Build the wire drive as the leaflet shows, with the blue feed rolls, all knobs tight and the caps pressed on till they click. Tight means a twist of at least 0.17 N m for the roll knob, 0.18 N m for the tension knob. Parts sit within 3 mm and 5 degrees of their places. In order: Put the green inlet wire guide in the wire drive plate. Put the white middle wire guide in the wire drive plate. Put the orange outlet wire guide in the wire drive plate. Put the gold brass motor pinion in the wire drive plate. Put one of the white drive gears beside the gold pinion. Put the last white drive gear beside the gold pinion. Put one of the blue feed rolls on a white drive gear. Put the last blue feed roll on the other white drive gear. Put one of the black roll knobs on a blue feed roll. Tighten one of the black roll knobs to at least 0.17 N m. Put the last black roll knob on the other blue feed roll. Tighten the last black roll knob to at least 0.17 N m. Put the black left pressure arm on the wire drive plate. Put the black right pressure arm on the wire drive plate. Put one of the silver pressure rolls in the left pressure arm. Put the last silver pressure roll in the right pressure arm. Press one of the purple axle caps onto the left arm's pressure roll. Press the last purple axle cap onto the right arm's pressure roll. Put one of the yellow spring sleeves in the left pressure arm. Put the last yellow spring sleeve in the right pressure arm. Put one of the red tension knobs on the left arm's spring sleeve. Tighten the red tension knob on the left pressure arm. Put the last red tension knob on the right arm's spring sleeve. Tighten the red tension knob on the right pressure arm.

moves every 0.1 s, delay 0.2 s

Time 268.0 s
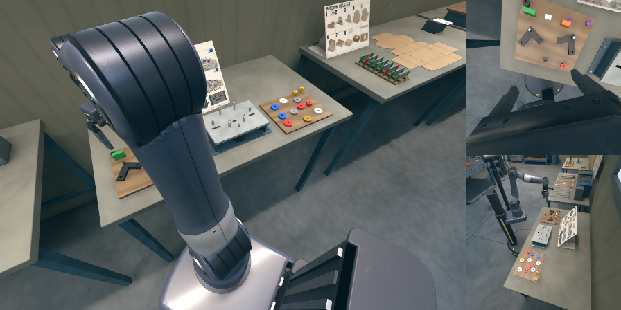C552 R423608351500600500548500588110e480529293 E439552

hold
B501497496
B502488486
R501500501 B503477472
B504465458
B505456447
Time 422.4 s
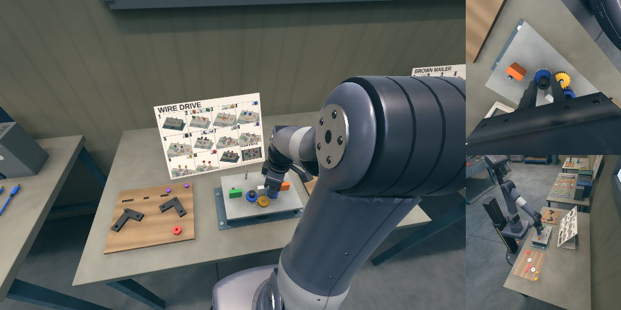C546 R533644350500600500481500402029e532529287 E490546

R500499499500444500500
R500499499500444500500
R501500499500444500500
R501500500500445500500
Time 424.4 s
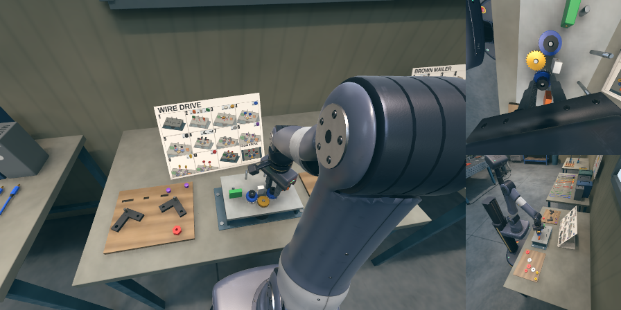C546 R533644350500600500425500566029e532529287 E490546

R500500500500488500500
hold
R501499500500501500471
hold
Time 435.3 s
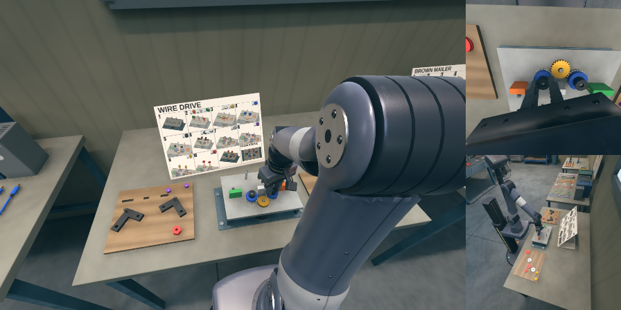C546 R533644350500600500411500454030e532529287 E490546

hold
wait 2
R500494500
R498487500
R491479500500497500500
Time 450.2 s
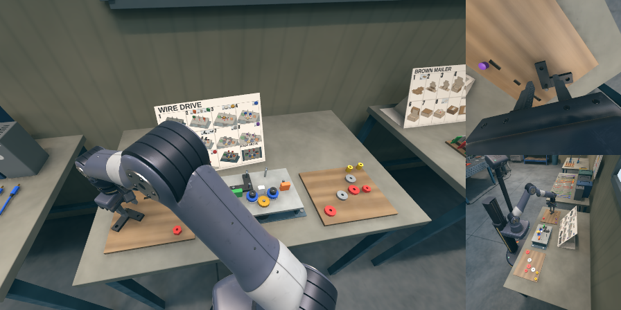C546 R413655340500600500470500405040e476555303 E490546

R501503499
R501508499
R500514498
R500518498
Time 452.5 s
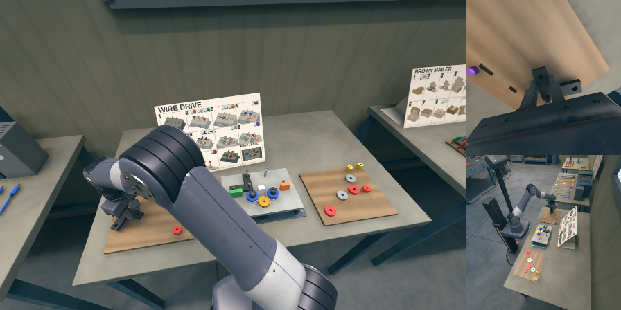C546 R415661340500600501471501404025e476555304 E490546

R553475511500478500500
R559481513500472500500
R560485515500468500500
R560486515500466499500
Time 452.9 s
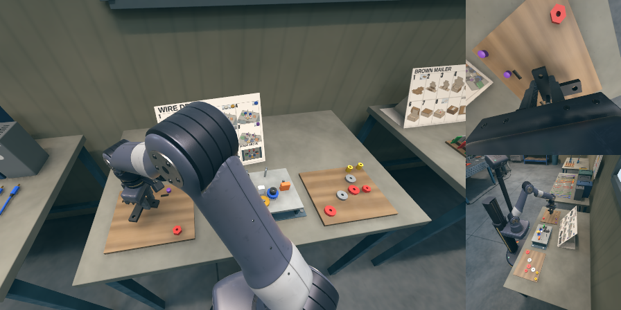C546 R435650345499600500500500400025e491544302 E490546

R562485515500465499500
R563485515500465499500
R562485515500465500500
R562485514500466500500
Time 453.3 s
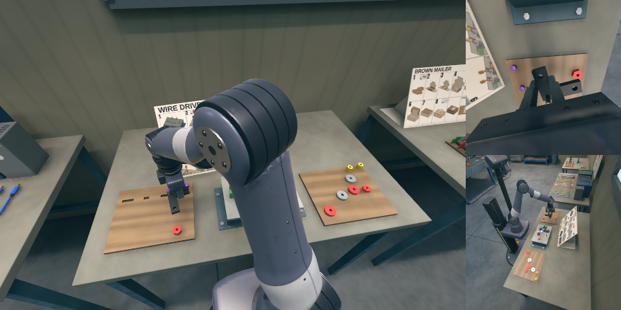C546 R462644351500600500549501413025e507536299 E490546

R562486514500466499500
R561485513500465499500
R559485513500465499500
R559485512500465499500
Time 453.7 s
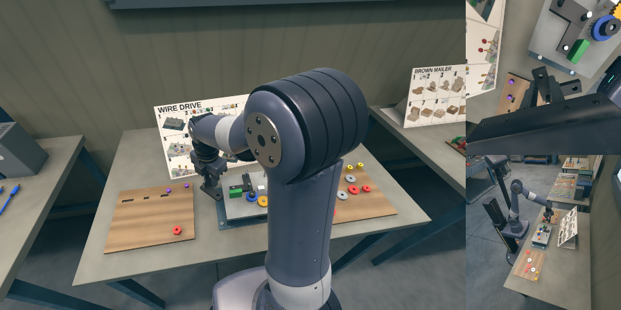C546 R487638357499600500586501449025e520532295 E490546

R560485512500466499500
R559486513500468499500
R557488514500472499500
R549495513500481499500
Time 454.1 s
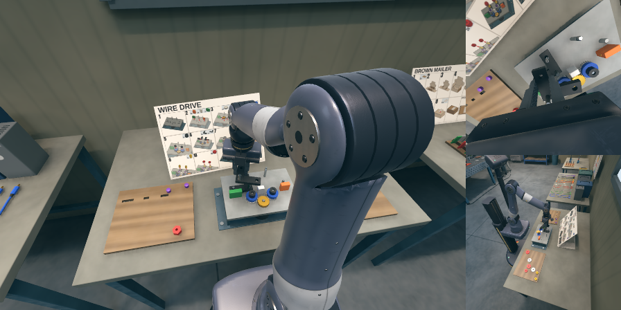C546 R513632363499600500600501497025e528530291 E490546

R539502512500490499500
R524509508500496499500
R513513504
R505511501
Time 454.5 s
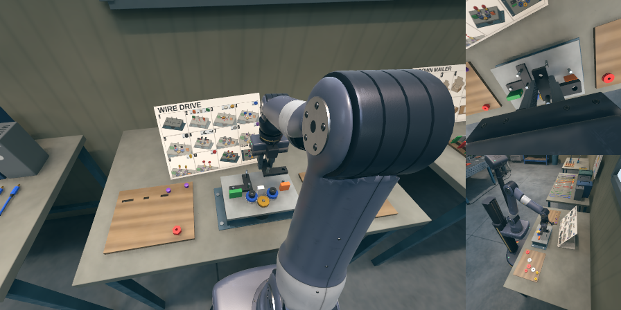C546 R529632367500600500599501516025e531531295 E490546

R502507500
R500503500
hold
hold
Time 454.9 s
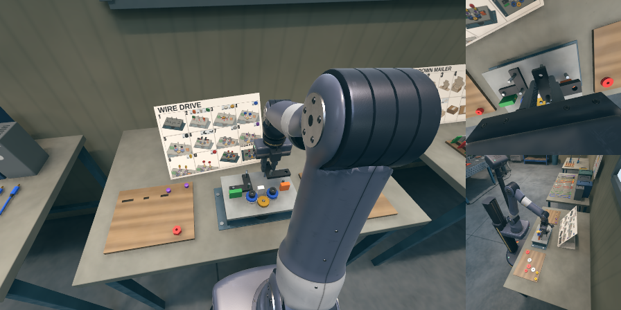C546 R530636368500600500599500516025e532531297 E490546

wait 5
R500502499
R501505499
R501507499500499500500
R501508499
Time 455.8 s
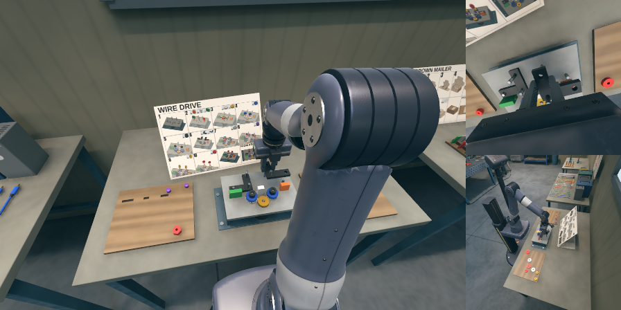C546 R530637367500600500599500516025e532531297 E490546

R501508499
R501508500
R500506500
R500504500
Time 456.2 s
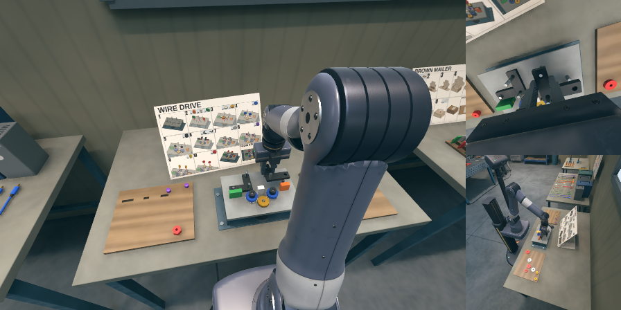C546 R530640367500600500599500517025e532532299 E490546

hold
hold
hold
R500505499500501500500
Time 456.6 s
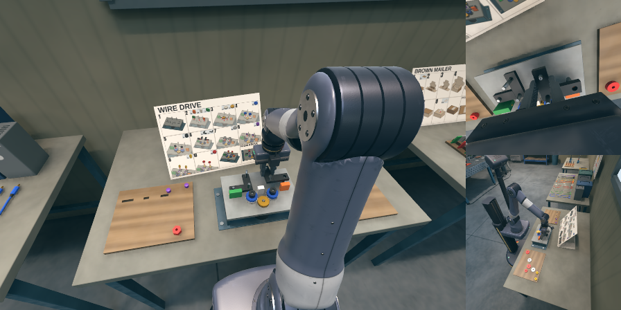C546 R530642368500600500599500517025e532532300 E490546

R500511499
R500516500
R500518500
R500514500
R500508500
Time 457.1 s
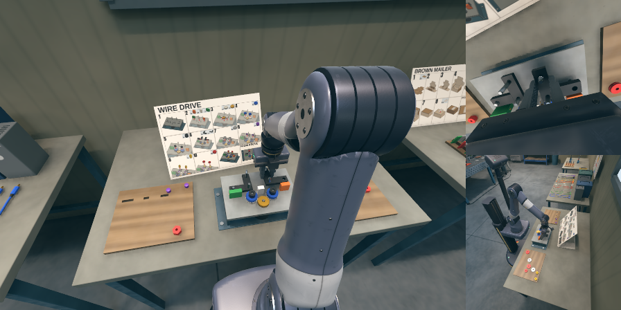C546 R530648368500600500599500516025e531534304 E490546

R500503500
hold
hold
R500502500500500500514
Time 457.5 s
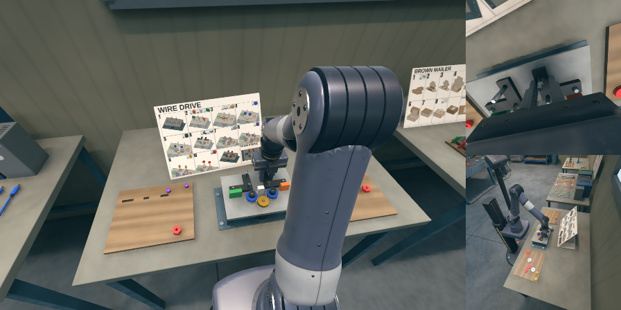C546 R530650368500600500599500516025e531535306 E490546

R500502500500500500509
hold
hold
hold
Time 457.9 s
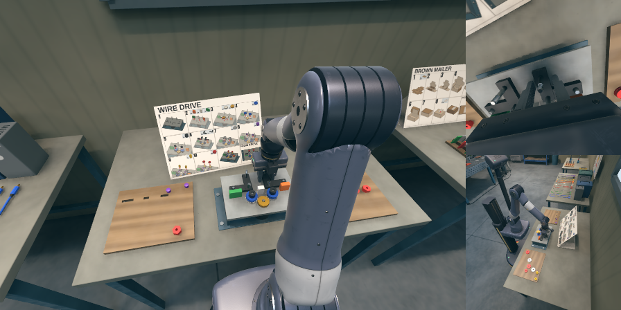C546 R530651368500600500599500516034e531535306 E490546

hold
R501494499
R501486499
R504474500
R509465500
R520465502
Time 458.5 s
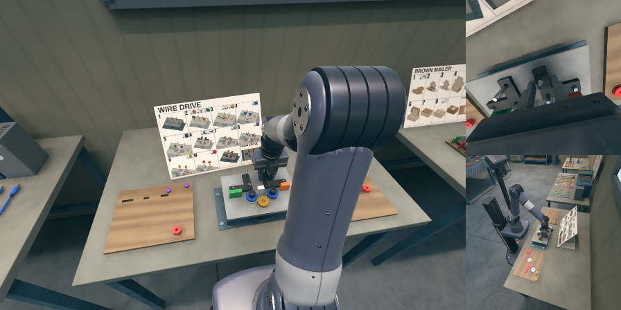C546 R530647368500600500599500516034e532533302 E490546

R533471505500500500520
R547482508
R557492509
R560502507
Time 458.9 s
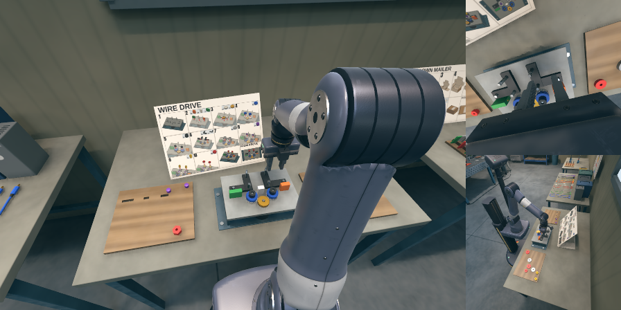C546 R541633370500600500599500516042e536532298 E490546

R560508506
R560512507
R562515507
R562516507
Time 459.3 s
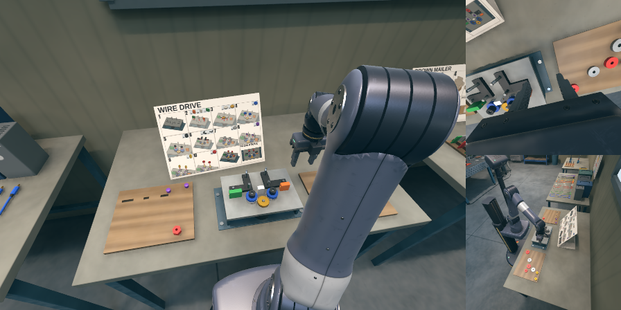C546 R567634373499600500599501516054e545535304 E490546

R561516507
R562516508
R559516508
R554516508
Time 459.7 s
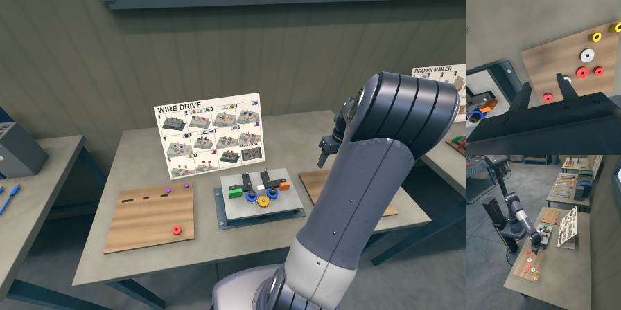C546 R594641376499600500599501516054e559543313 E490546

R547517507
R534519505
R523521503
R511517502
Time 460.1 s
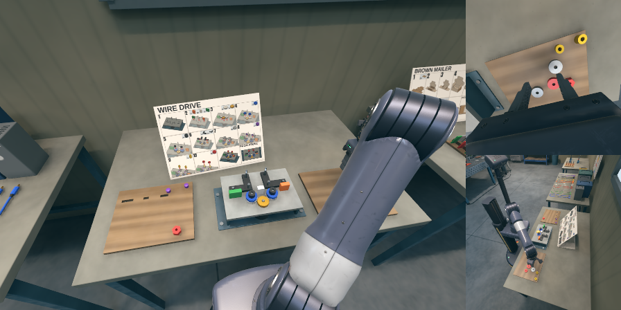C546 R616648379499600499599501516054e571553320 E490546

R504511500
R500505499
R499502499
hold
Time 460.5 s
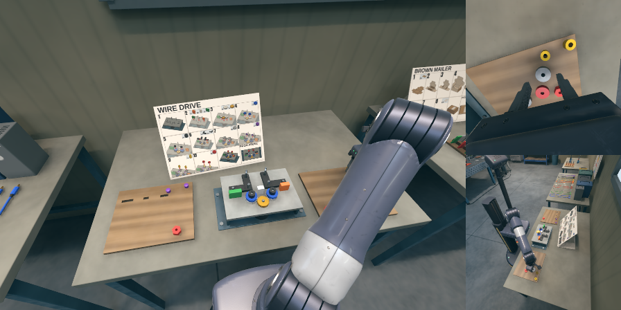C546 R620655380500600500599501516054e574556322 E490546

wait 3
R499499499
R498499499
hold
hold
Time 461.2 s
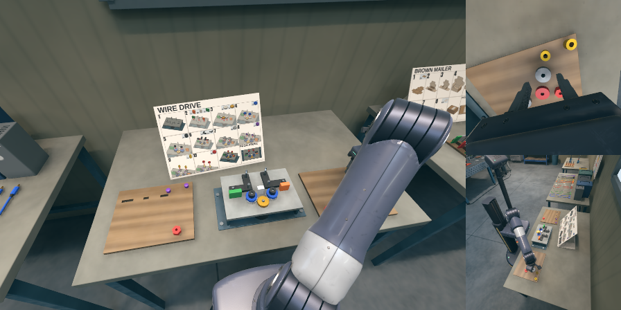C546 R620655380500600500599500516054e573556322 E490546

hold
R500504499
R500509499
R500516498
R500519498
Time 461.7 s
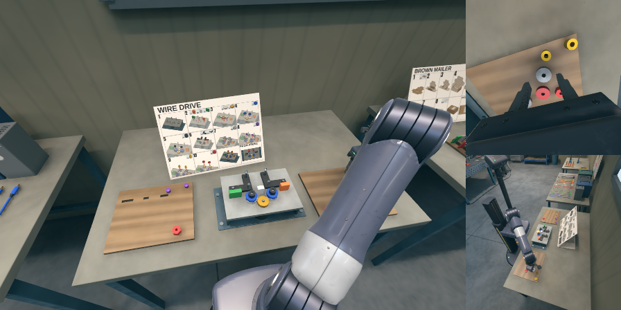C546 R620656380500600500599500516054e574557322 E490546

R500518499
R499514499
R499509499
R500505500
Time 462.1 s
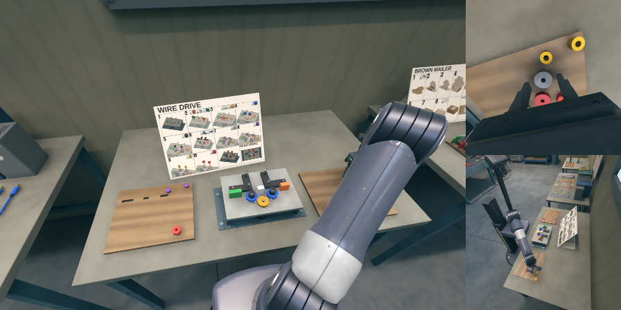C546 R620664379500600500599500516054e576560324 E490546

hold
hold
R500499499500500500460
R500499499500500500460
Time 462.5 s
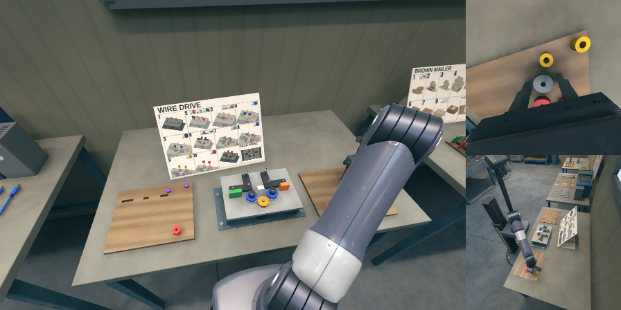C546 R620666379500600500599500516054e576560325 E490546

R499499499500500500460
R499499499500500500461
hold
hold
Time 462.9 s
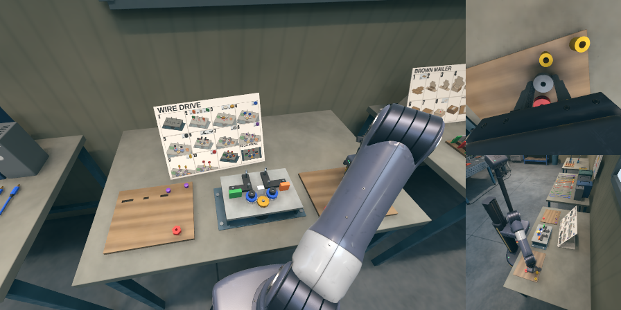C546 R620666379500600500599500516039e576560325 E490546

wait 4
R499493500
R497486500
R487476498
R475470494
R459470491
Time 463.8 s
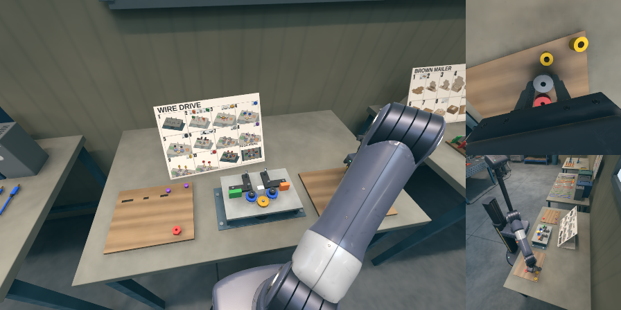C546 R619663379500600500599500516038e573557323 E490546

R447475488
R440480486
R438483486
R437484486
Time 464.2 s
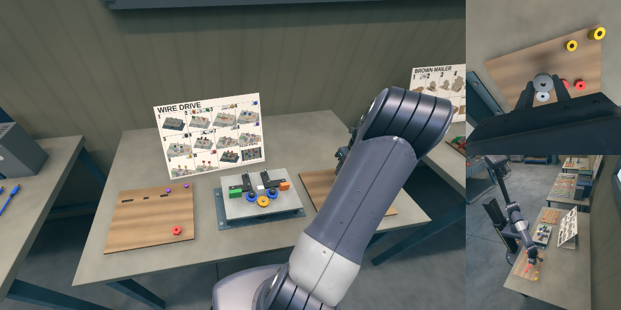C546 R600651375500600500599500516038e560544315 E490546

R438483486
R439483487
R440485488
R439485487
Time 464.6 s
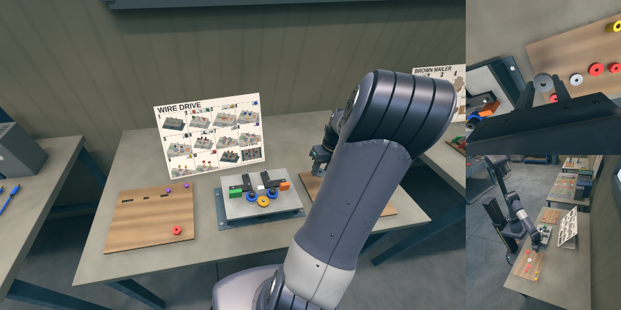C546 R573644370500600500599500516038e545535305 E490546

R438484486
R437483486500499501500
R438484486
R440487487
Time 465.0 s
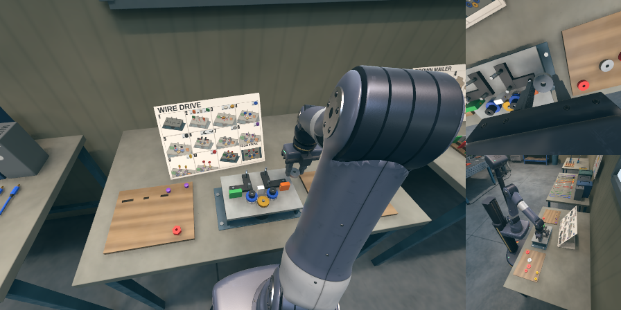C546 R547637364500600500599500516038e535531294 E490546

R444491488
R452501489
R462511491
R478516495
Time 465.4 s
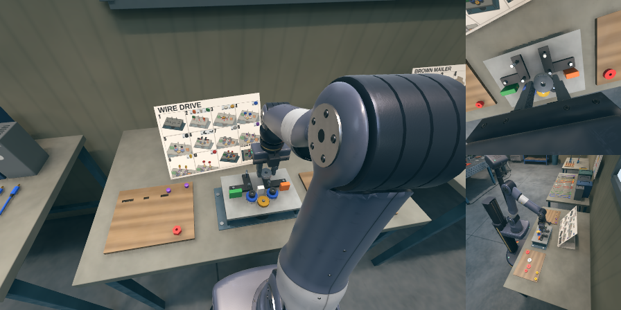C546 R522633359500600500599500517038e530529288 E490546

R490517497
R497513499
R500507500
hold
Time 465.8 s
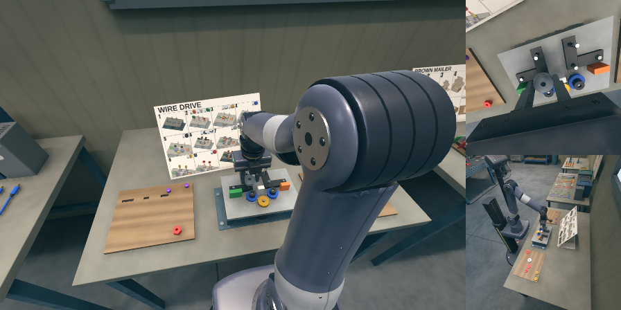C546 R513640356500600500599500517038e528530291 E490546

R501500500
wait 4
R501500500
hold
hold
hold
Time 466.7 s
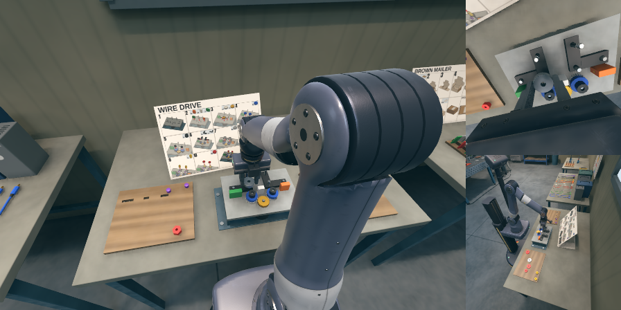C546 R513641357500600500599500517038e527530292 E490546

R502502501
R502504501
R501505501
R501504500
hold
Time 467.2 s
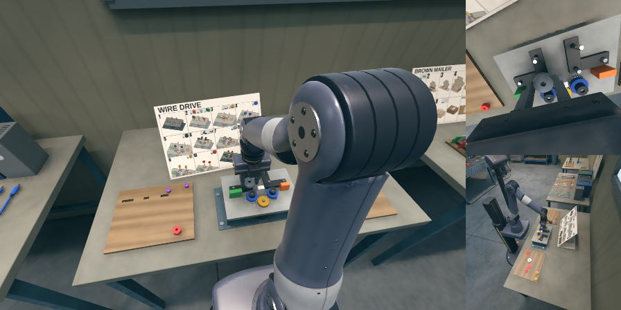C546 R514643357500600499599500517038e527530293 E490546

hold
R500500500
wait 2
R500505501
R500510501
R500510501
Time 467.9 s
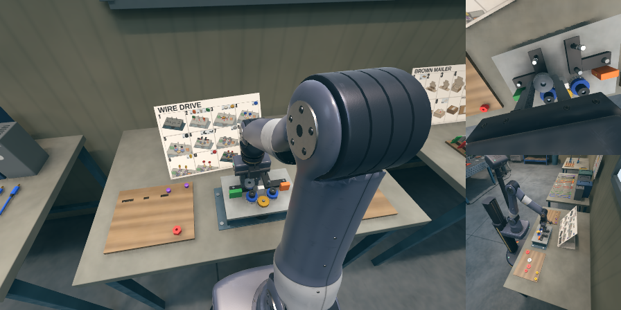C546 R514644357500600500599500517038e527531295 E490546

R500507501
hold
R501501501
hold
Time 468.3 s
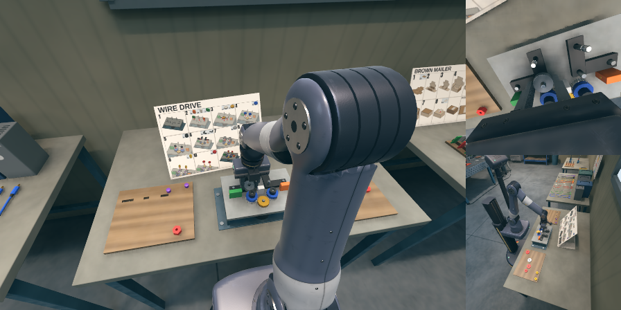C546 R514648357500600499599500517038e527531297 E490546

hold
R500501501501500500515
R500501501501500500508
hold
hold
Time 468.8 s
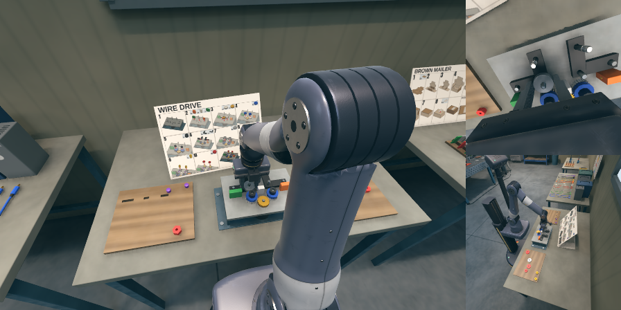C546 R514648358500600500599500517050e527532297 E490546

hold
hold
hold
hold
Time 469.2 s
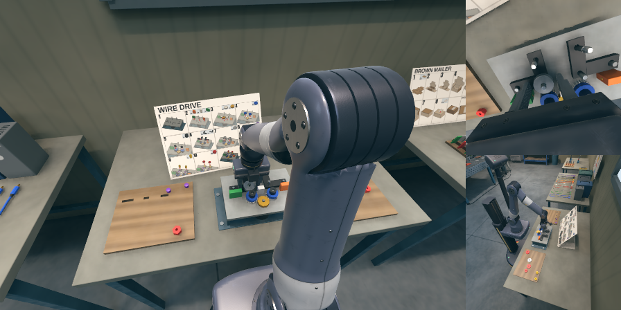C546 R514648358500600500599500517046e527532297 E490546

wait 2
R501495499
R502488499
R508480500
R517475501
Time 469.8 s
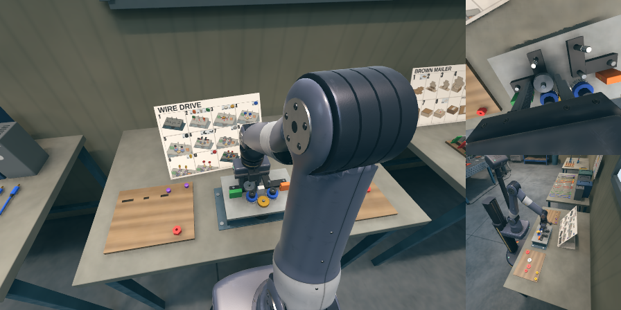C546 R514646357500600500599500517046e527531295 E490546

R531477501500502500500
R545484501499504500507
R554494501500505499500
R557501501500505499500
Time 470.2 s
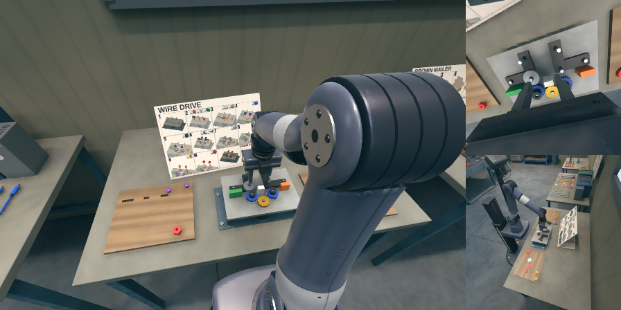C546 R527637358499600500599501514052e531529289 E490546

R560506501500505500500
R560509502500506500500
R559511501500506499500
R559512501500506499500
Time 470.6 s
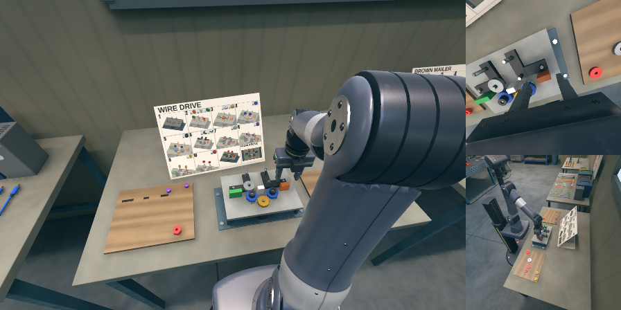C546 R552638358499600500600501506053e537530292 E490546

R559512500500506499500
R558513500500506499500
R558513502500506499500
R557513503500505499500
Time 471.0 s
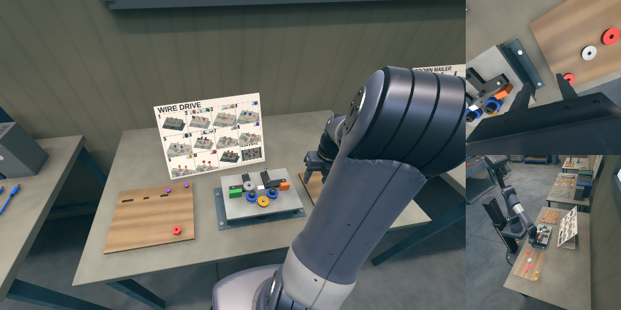C546 R577643359499600500600501497053e547533299 E490546

R552514503500504499500
R544516502500503499500
R531518500500502499500
R519518499
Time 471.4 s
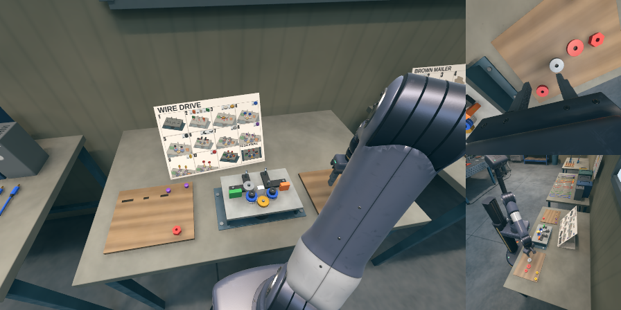C546 R599649360499600500600501490053e559539306 E490546

R508514500
R502509500
hold
hold
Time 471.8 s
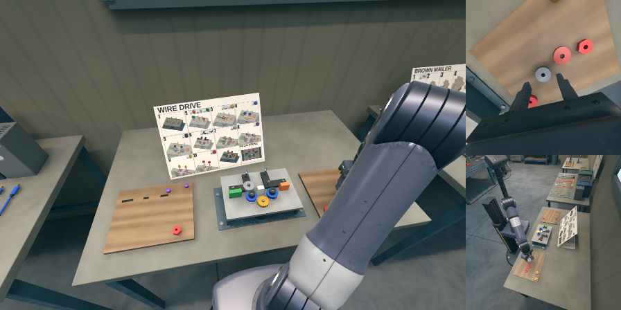C546 R604656360499600500599501490053e563543309 E490546

hold
hold
hold
R499500500
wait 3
R499503499
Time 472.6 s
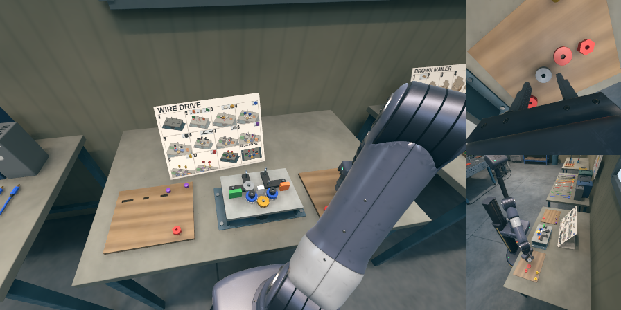C546 R604656360500600500599500490053e563543309 E490546

R499508499
R500514499
R500519499
R500518500
R499513500
